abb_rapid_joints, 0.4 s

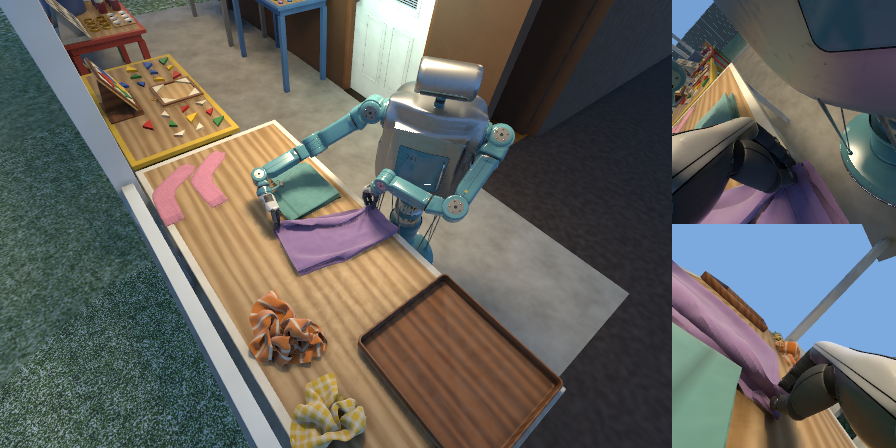R joints 21 47 7 51 114 -72 -93, 491 -484 830, 38 35 -85, 63 58 52, 0, tips 14 36 124, 17 51 125, 5 50 125. L joints 63 -8 -93 95 65 -71 -22, 222 -155 828, 11 16 -98, 54 82 20, 2, tips 14 -38 125, 21 -54 126, 5 -55 126. Torso joints 301. Base. Camera 1281 38 1970, -60 -20 -77, -36 93 4
T_ROB_R: MoveAbsJ [21.1,47.1,6.9,51.3,113.7,-72.5,-93.4], vmax, fine, tool0;
T_ROB_R: g_MoveTo 0.0;
T_ROB_R: Set_thumb [13.7,35.8,124.5];
T_ROB_R: Set_index [16.9,50.6,125.2];
T_ROB_R: Set_middle [5.0,50.5,125.1];
T_ROB_L: MoveAbsJ [62.7,-8.4,-92.8,95.0,65.1,-71.2,-22.0], vmax, fine, tool0;
T_ROB_L: g_MoveTo 1.6;
T_ROB_L: Set_thumb [13.6,-38.0,124.8];
T_ROB_L: Set_index [20.8,-54.5,125.7];
T_ROB_L: Set_middle [4.8,-54.8,125.8];
Set_torso [300.6];
Set_base [0.0,0.0,0.0];

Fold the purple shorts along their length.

T_ROB_R: MoveAbsJ [21.8,47.3,6.8,50.0,113.7,-73.1,-93.9], vmax, fine, tool0;
T_ROB_R: g_MoveTo 16.3;
T_ROB_R: Set_thumb [15.0,26.9,124.4];
T_ROB_R: Set_index [20.8,66.8,126.3];
T_ROB_R: Set_middle [4.7,64.9,125.1];
T_ROB_L: MoveAbsJ [62.7,-8.4,-92.8,95.1,65.2,-71.2,-22.0], vmax, fine, tool0;
T_ROB_L: g_MoveTo 18.3;
T_ROB_L: Set_thumb [14.7,-27.0,124.8];
T_ROB_L: Set_index [21.1,-67.5,125.7];
T_ROB_L: Set_middle [3.7,-68.0,125.7];
